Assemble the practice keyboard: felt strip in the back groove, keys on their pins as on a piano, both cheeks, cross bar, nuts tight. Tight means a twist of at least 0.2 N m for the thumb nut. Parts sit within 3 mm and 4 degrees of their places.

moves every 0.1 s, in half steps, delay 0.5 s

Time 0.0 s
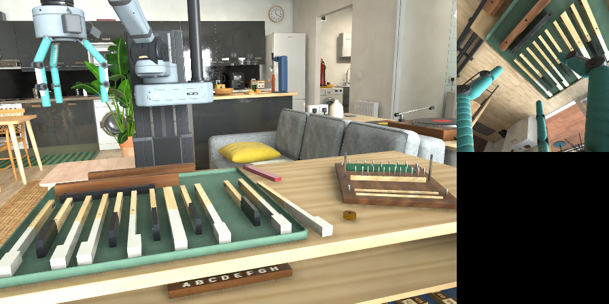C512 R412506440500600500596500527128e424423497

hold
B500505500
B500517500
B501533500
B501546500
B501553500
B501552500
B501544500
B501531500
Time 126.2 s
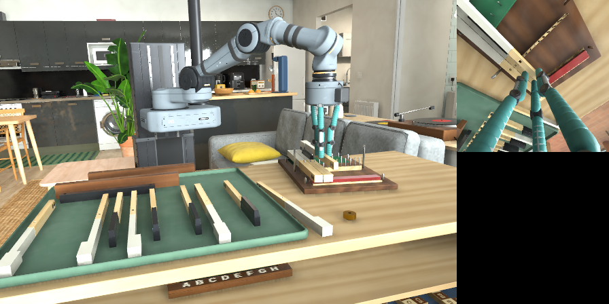C512 R566550485500600500600500506020e522467523

hold
R501504499
hold
hold
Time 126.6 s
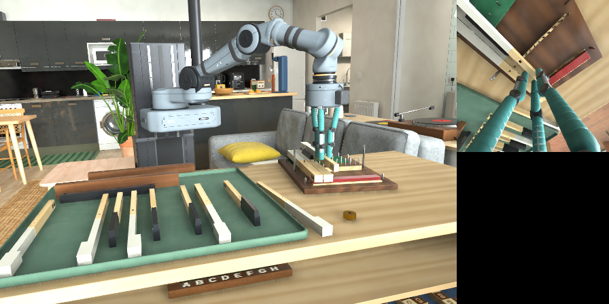C512 R566551485500600500600500506020e522467523

hold
hold
R500502500
R500502500497500500500
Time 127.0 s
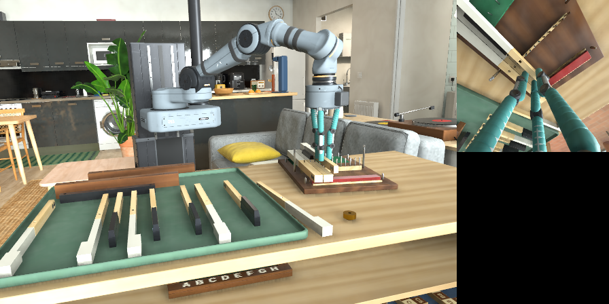C512 R566552485500600500600500506020e522468522

R500504500496500499500
R500504503494500497500
R499504501496500499500
R499504501497500500500
R500504500
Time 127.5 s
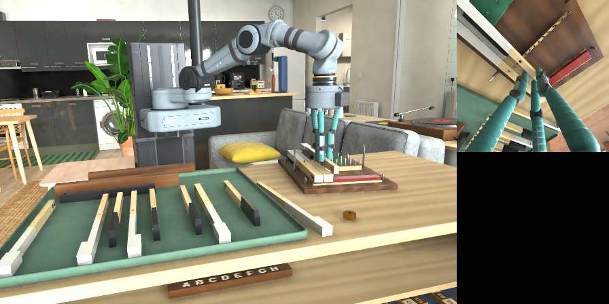C512 R566552485500600500600500506020e522468522

R500504500
R499504501
R499506501
hold
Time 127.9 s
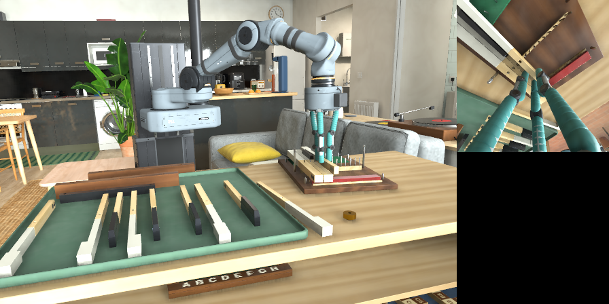C512 R566553485501600496600499506020e522464525

R500504500
R500504500
hold
hold
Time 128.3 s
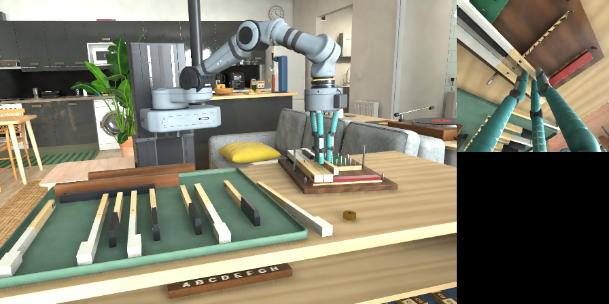C512 R566554485501600496600500506020e522465525

R500500500
hold
hold
R500500500500500500515
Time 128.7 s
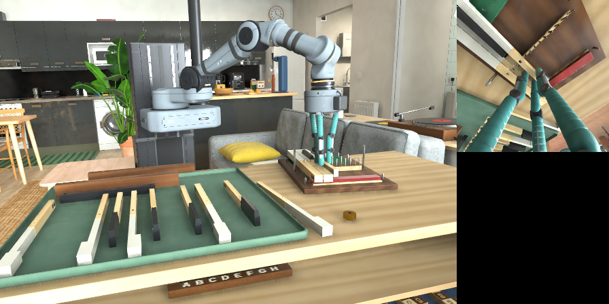C512 R566556486501600496600500506020e522465525

R500500500500500500511
hold
hold
hold
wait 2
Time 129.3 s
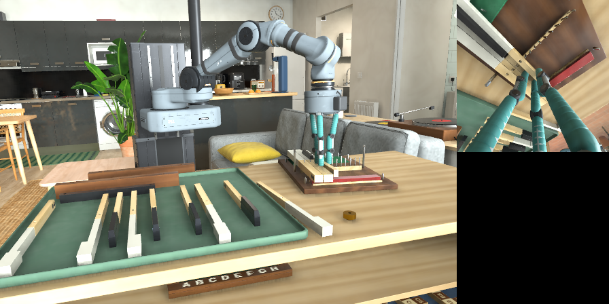C512 R566556486501600496600500506026e522465525

hold
R500494500
R497490500
R496484499500502500500
R489482498500508500500
R466482490500520500500
R441484481503530500500
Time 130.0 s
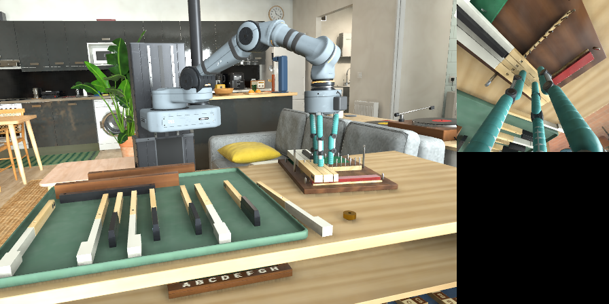C512 R566556486501600496600500506031e522465525

R430484476504536498500e463470490
R428486474504538501500
R433488478504538501500
R435490475504538501500
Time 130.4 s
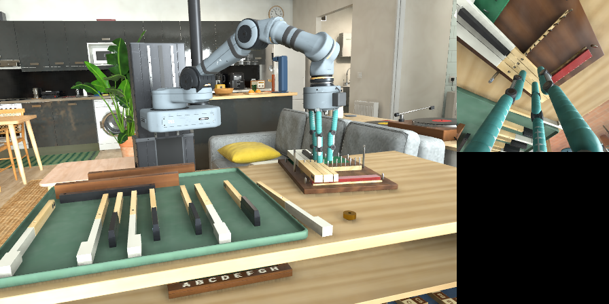C512 R564552485501600496600499501031e520461525

R440494474503538500500
R447500478500536500500
R447502481500536503500
R445502479500538503500
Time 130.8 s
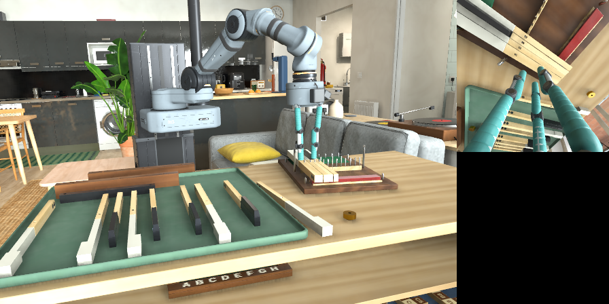C512 R549549480500600498597499474031e511455523

R445504476500538500500
R445506479500538500500
R445506479500538500500
R445506479500538500500
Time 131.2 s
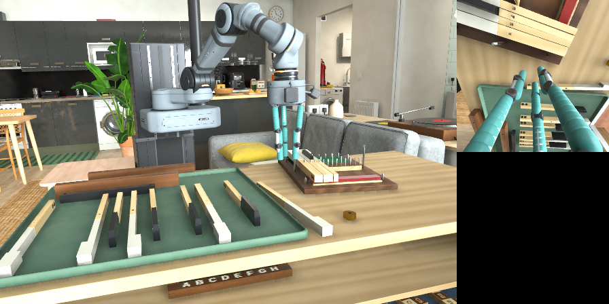C512 R536548475501600500585499448031e504452520

R445502479500536503500
R447498478500536503500
R448498479500536500500
R447500481500538500500
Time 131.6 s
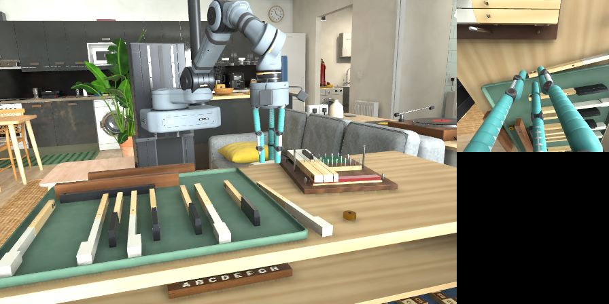C512 R524549471500600500567499425031e498450518

R448500479500538500500
R450500478500536500500
R450500478500536500500
R447502478500538500500
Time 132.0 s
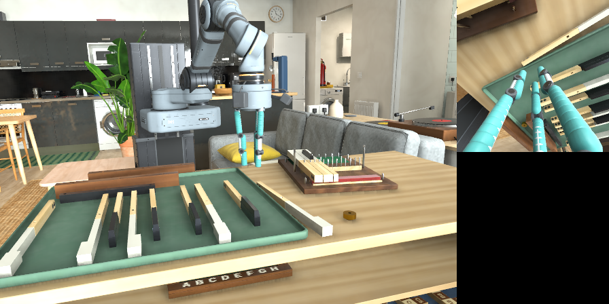C512 R514549467500600500546500411031e493449516

R448504479499538501500
R448504479500536503500
R448502479501538501500
R447502478500538500500
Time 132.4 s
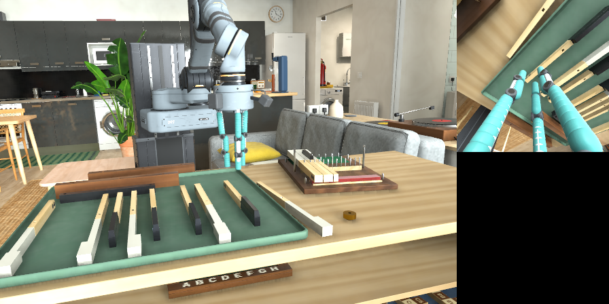C512 R502549462500600500519500402031e487449513

R448504479500536500500
R450504481500536500500
R450502478499538501500
R450500478499538501500
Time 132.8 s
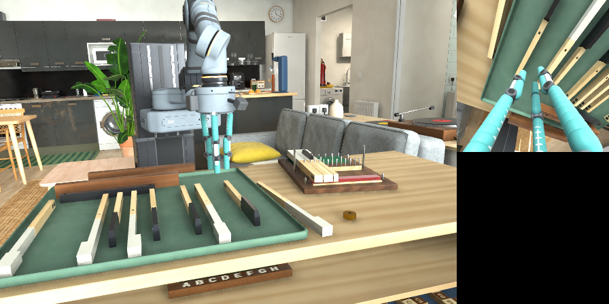C512 R489550457499600500487500401031e479450509

R448500476500538500500
R448502476500536500500
R445504476500536500500
R443504477500536500500
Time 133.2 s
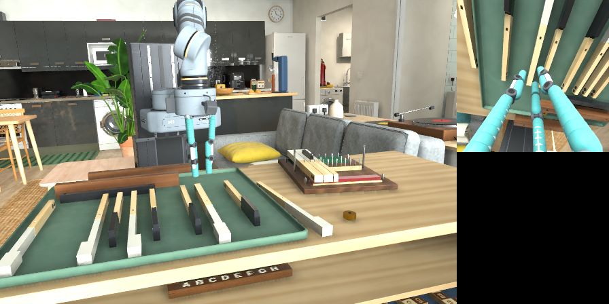C512 R479551453500600500463500407031e474452506

R437506474500538500500
R432510470499538501500
R432512467499538501500
R434512466500536500500
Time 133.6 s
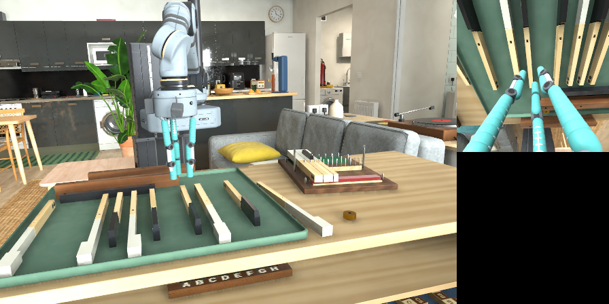C512 R466551448500600501435500424031e466455502

R434510466499536499500
R436508465497536500500
R454510473499526501500
R471512481500516500500
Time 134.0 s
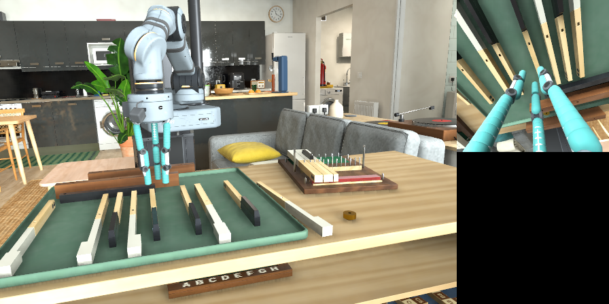C512 R454552443500600501418500443031e459458498

R487512491
R497510497
hold
hold
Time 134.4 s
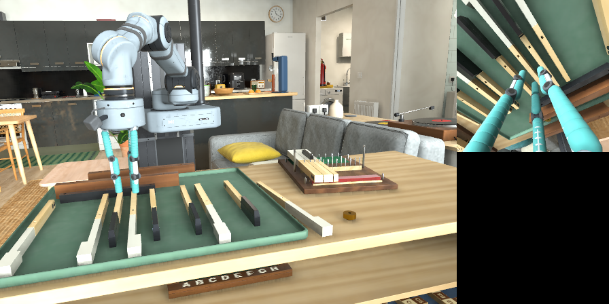C512 R440554436500600501405500468031e449465492

hold
R499504501
R499508501499500501500
R500512500
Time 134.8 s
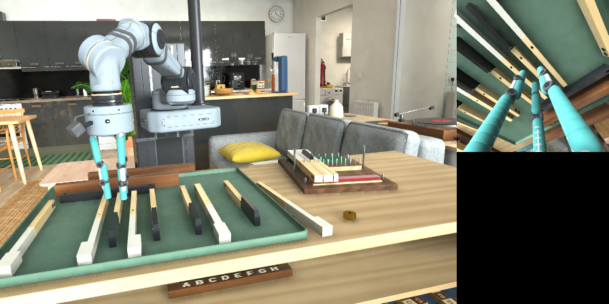C512 R436557434500600501403500475031e446468489

R503514500
R500516500
R499516499
R499512499
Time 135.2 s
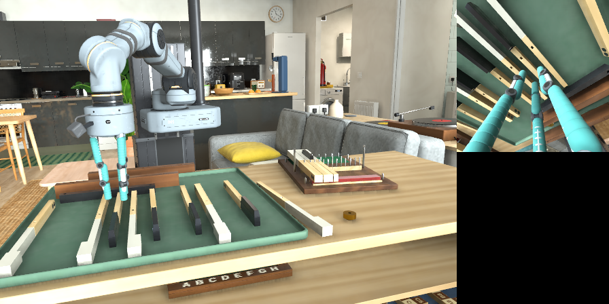C512 R435558434500600500403500475031e446468489

R500510500
R500508503
hold
hold
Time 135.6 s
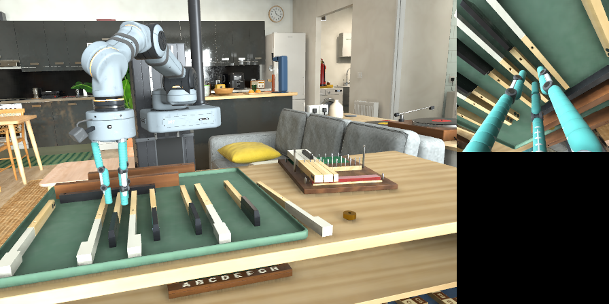C512 R436561434499600500403500475031e446470489

hold
R500500500500500500482
hold
hold
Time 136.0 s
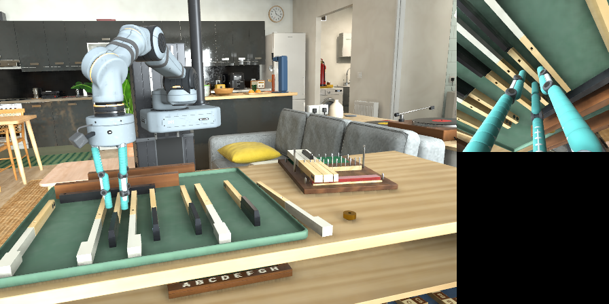C512 R435563434499600500403499475031e446471489

hold
hold
hold
hold
R500500500500500500490
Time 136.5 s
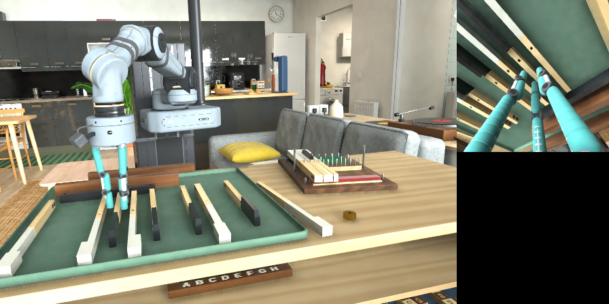C512 R435563434499600500403500475023e446471489

hold
hold
hold
hold
R500490500
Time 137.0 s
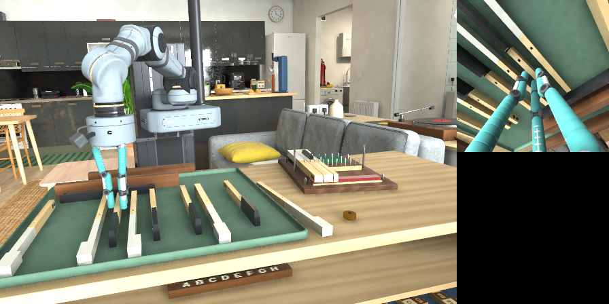C512 R435563434499600500403500475020e446471489

R500480500
R500468497
R504460498500498500500
R522464509500488500500
R539472520500476500500
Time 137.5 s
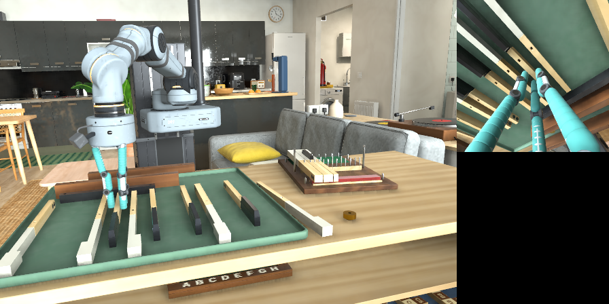C512 R435563434499600500403500475020e446470489

R553478528501468501500
R558480532501466501500
R558482535500464500500
R556482533501462499500
